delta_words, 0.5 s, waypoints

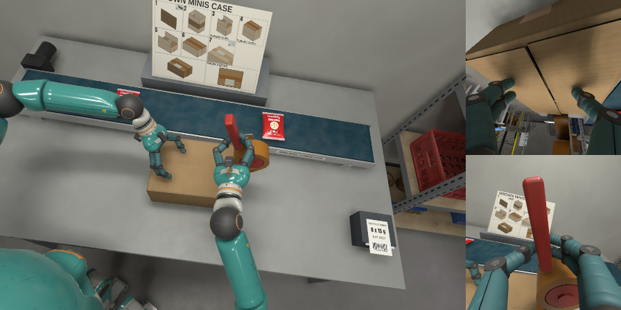R 81 635 376, 11 11 99, 96 -25 -8, 16, tips 0 -17 145, 12 15 145, -12 17 146. L -99 830 394, 48 83 -29, 42 8 91, 90, tips 0 54 145, 12 -53 147, -12 -52 147. Base. Camera 1745, 10 88 46, 99 -11 0

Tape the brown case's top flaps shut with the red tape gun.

R left 68 down 16 away 7 tipright 7 close 15t500527486i500478490m500473487 L left 1 down 10 away 2 tipnear 1 tipleft 1 open 6t500506500i500502500m500500500 B500500500
